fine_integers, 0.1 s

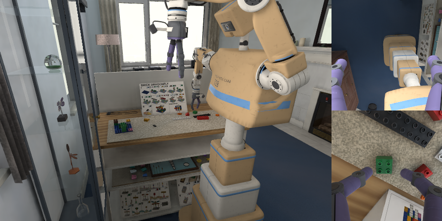R -57 -684 63, 1 0 -100, 86 50 1, 44, tips 0 -31 146, 0 30 146. L 398 182 544, 4 0 -100, 0 -100 0, 126, tips 0 75 146, 0 -74 147. Base. Camera 578 795 641, -22 -91 -35, -97 24 -1
-5653,-68379,6254,15608,27212,77,4427,0,-3094,14579,0,2993,14619,39765,18231,54449,-31404,-1,-681,12610,0,7454,14602,0,-7407,14654,0,0,0

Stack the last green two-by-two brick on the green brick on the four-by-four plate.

-5755,-68471,5823,15611,27218,75,4451,0,-3118,14549,0,3028,14625,39748,18232,54454,-31401,1,-674,12610,0,7454,14602,0,-7407,14654,-13,0,0
